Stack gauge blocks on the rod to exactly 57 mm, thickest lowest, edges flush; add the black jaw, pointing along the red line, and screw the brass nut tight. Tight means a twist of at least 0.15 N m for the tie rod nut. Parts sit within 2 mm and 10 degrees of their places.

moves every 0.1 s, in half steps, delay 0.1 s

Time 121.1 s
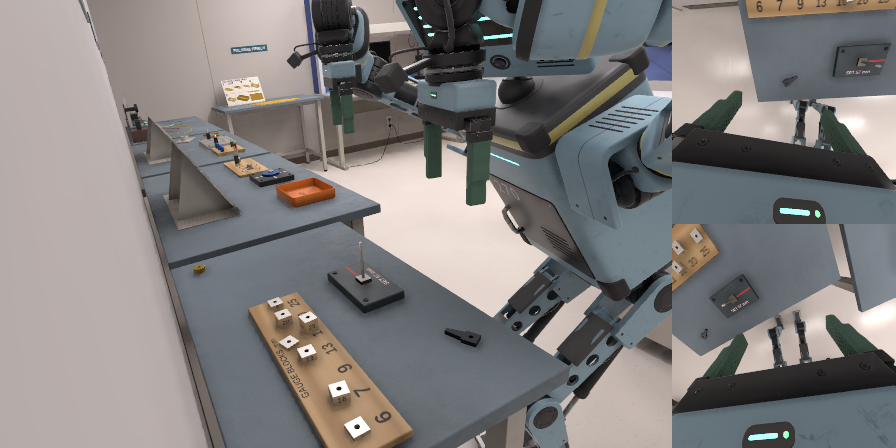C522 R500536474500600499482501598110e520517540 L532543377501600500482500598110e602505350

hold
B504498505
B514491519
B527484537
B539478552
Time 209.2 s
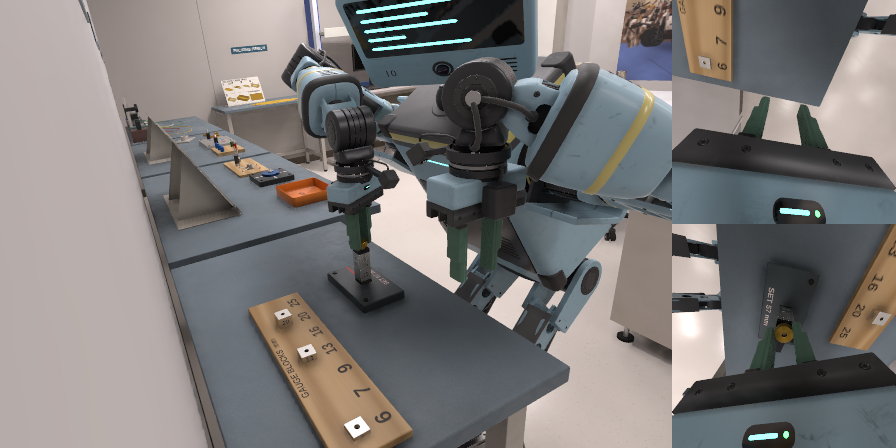C522 R503584429500600500423500436024e486505501 L536568367500600500590500545040e603544342

R499502502500538500500
hold
hold
R499502502502452501514
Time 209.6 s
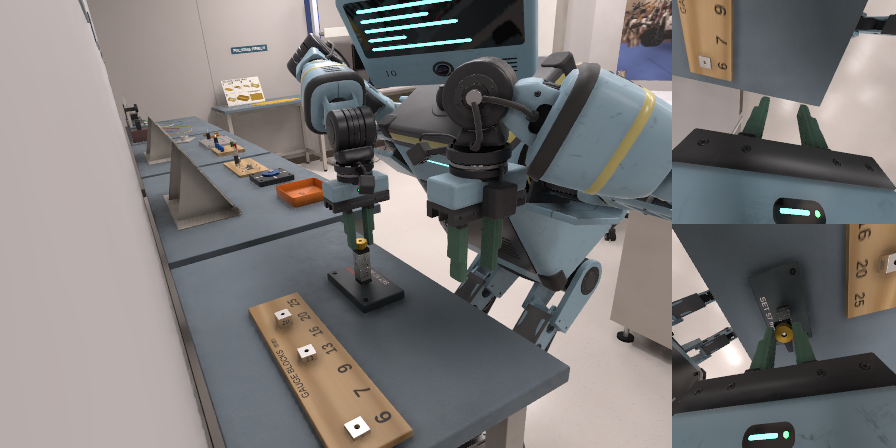C522 R503584429501600499408500460024e488503501 L536568367500600500590500545040e603544342

R499502502500404500508
R500502500501386498500
R500500500500386500500e460554499
R501500498500388500500
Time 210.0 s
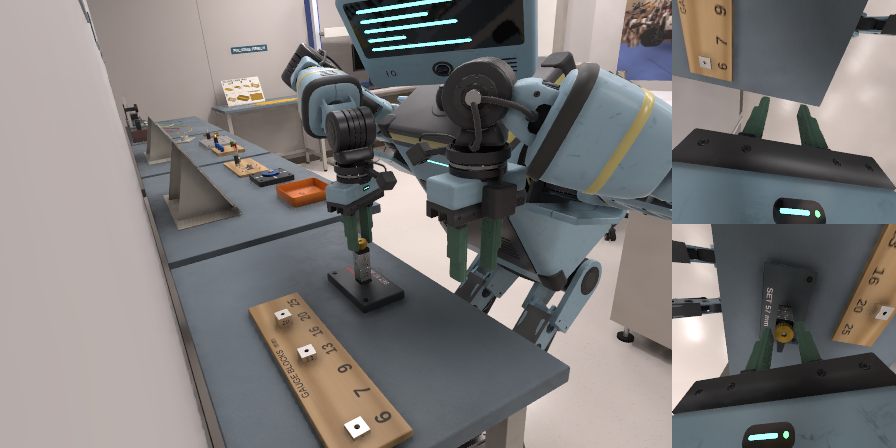C522 R503584430501600500453501412032e480512501 L536568367500600500590500544040e603544342

R498500499500388500500
R500500500500386500500
R500500500500388500500
R500500500501388498500
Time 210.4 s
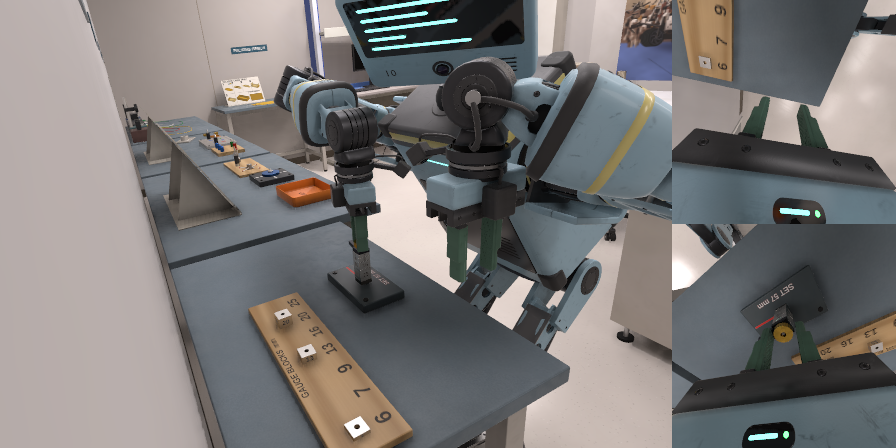C522 R503584429500600500535500406032e476520501 L536568367500600500590500545040e603544342

R500500500501386498500
R500500500500388500500
R500500500500388500500e493520496
R500500500501386498500
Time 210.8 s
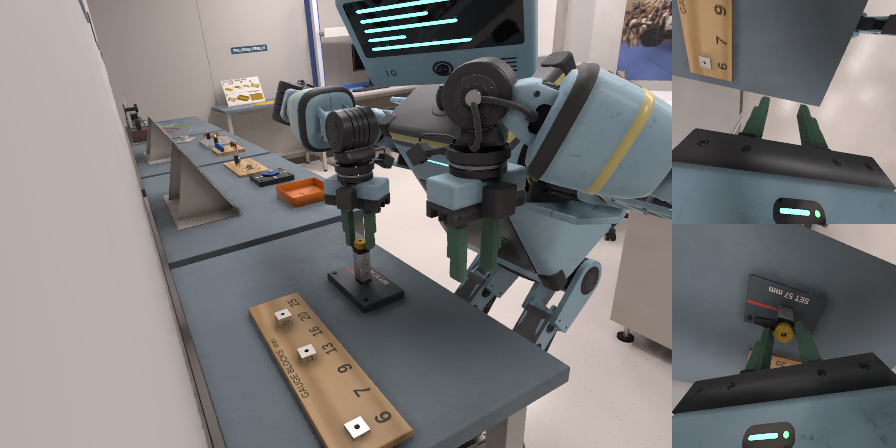C522 R503584429500600500589500454032e474525501 L536568367500600500590500545040e603544342

R500500500501388498500
R500502500500390500500e496514499
R500502500500392500500e498506499
R501500498500392500500
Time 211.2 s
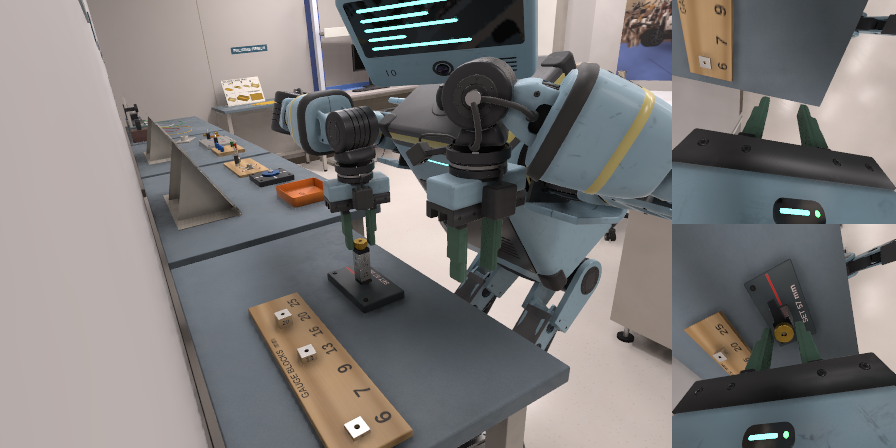C522 R503584430499600500589501545032e472530500 L536568367500600500590500545040e603544342

R501498498501388498500
R500500500501388498500
R500500500501386498500e496516499
R500502500501388498500
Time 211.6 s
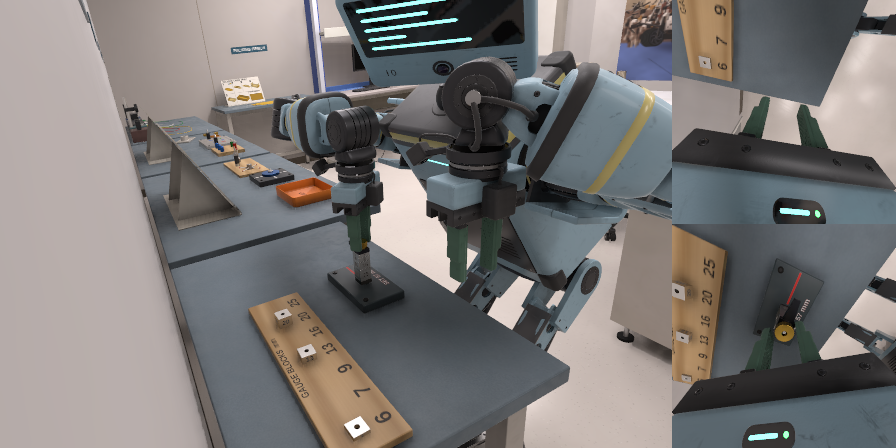C522 R503584429500600500537500593032e471534499 L536568367500600500590500545040e603544342

R500500500500386500500
R500500500500386500500
R500500500501388498500
R500500500501388498500e498510499
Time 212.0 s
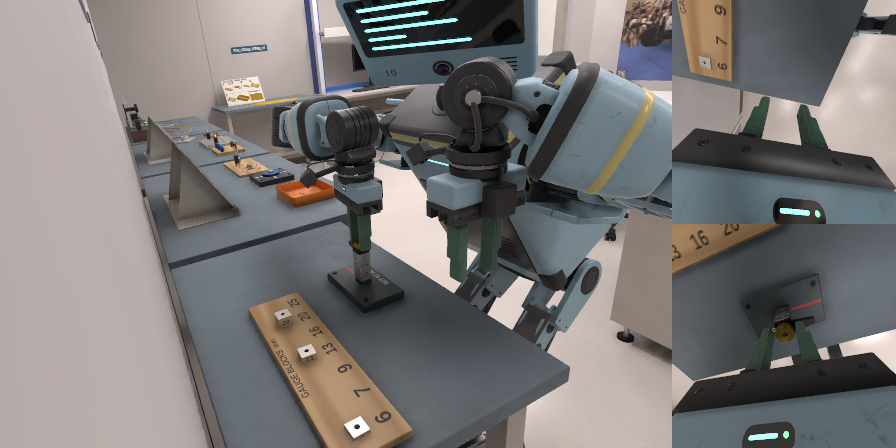C522 R503584429500600499455500589032e470537499 L536568367500600500590500545040e603544342

R500500500500398500480
R500500500500472500500
R501500498500560500500
R503500499500606500500
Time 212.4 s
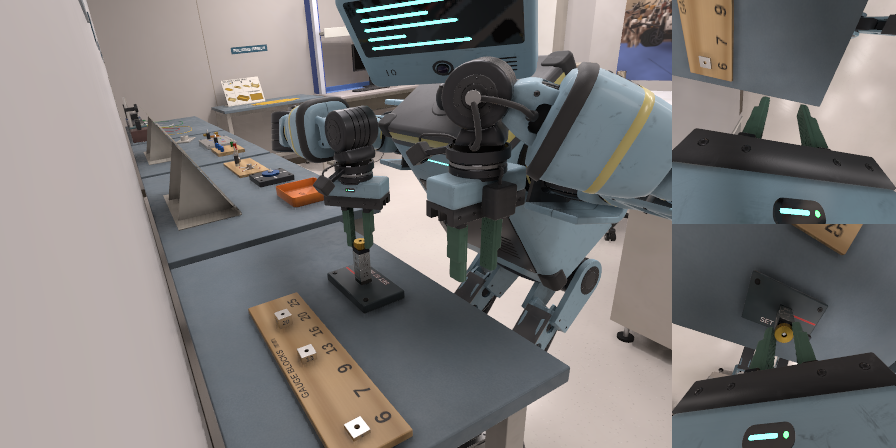C522 R503584430500600500413500549025e470539499 L536568367500600500590500545040e603543342

R503500499499616502500
R503500499499616502500
R503500499500616500500e504476505
R501500498500616500500
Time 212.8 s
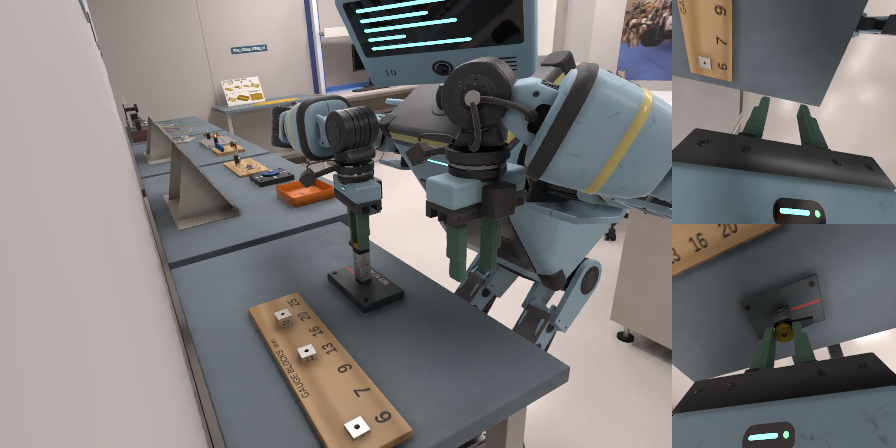C522 R503584430499600500487500599024e471535499 L536568367500600500590500545040e603544342

R501500498499616502500
R501500498499616502500
R501500498497614501500
R501500498497616501500e507474504
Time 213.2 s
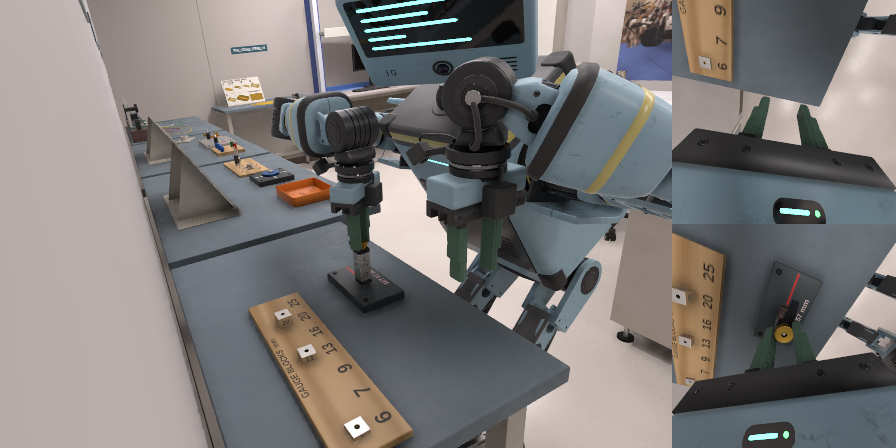C522 R503584430500600501566500575024e472531500 L536568367500600500590500545040e603544342

R501500498499616502500
R501500498499614502500
R501500498499616502500
R501500498499616502500e512472501
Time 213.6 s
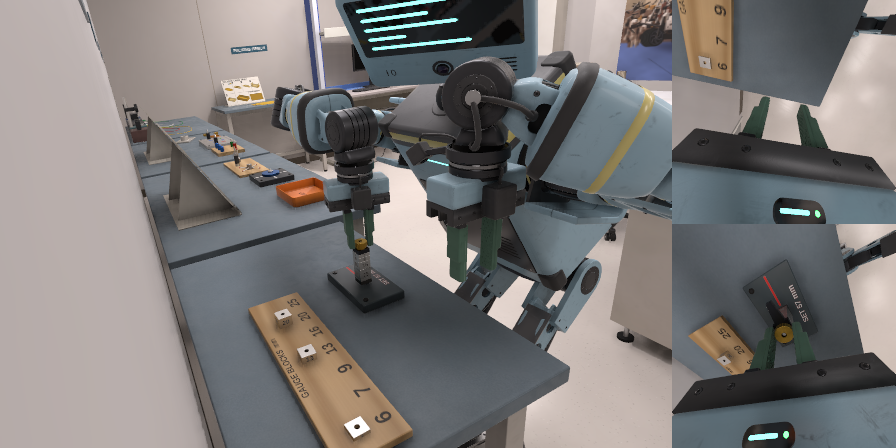C522 R503584430500600500600500498024e473526501 L536568367500600500590500545040e603544342

R499500497499614502500
R501500498499616502500
R500500500500616500500e516466501
R502500501500616500500
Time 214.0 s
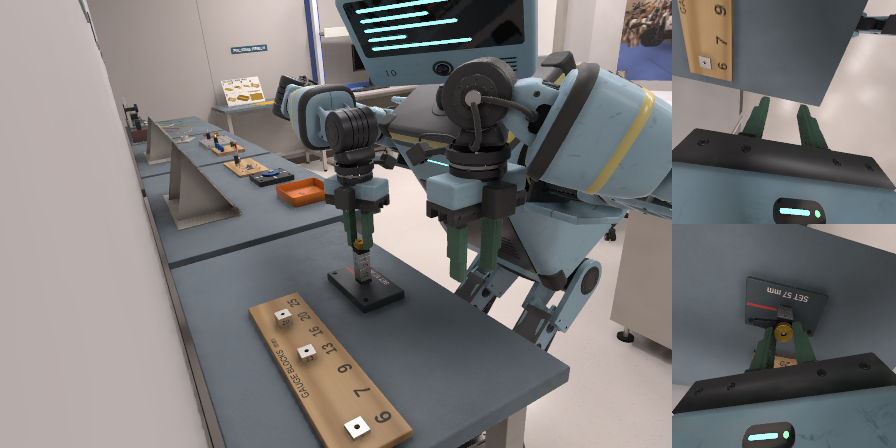C522 R503584429500600500564500423025e476519501 L536568367500600500590500545040e603544342

R500500500502618501500
R500500500502616501500
R500500500499610502500
R501498498500574500500
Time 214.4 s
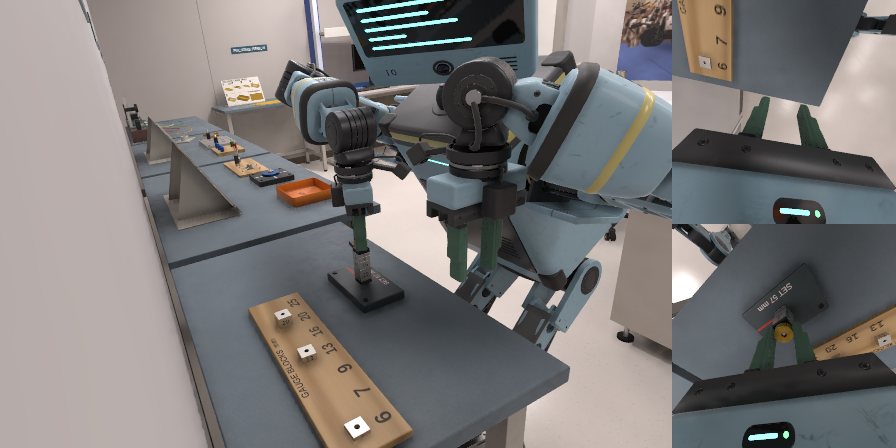C522 R503584430500600500484500401025e480513502 L536568367500600500590500545040e603543342

R500498500502528501500
R500498500500506500500
hold
hold
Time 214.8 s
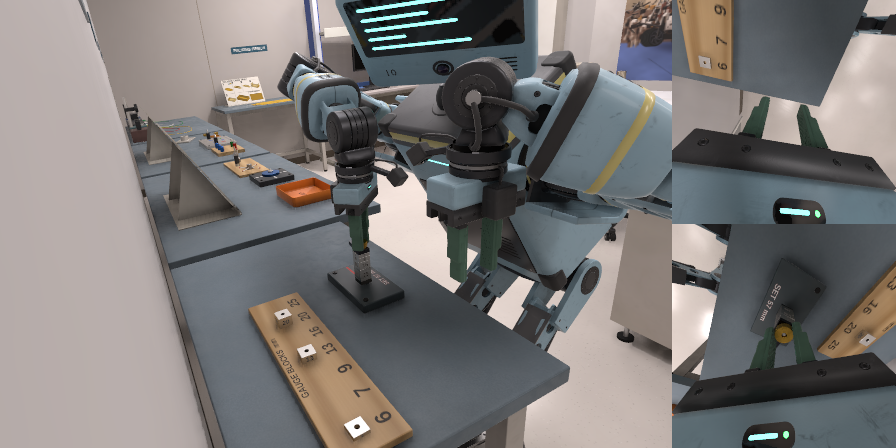C522 R503584429500600500463500407024e481512501 L536568367500600500590500545040e603543342

hold
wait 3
R500498500500536500500
R500498500500574500500e522472500
R500498500502588501500
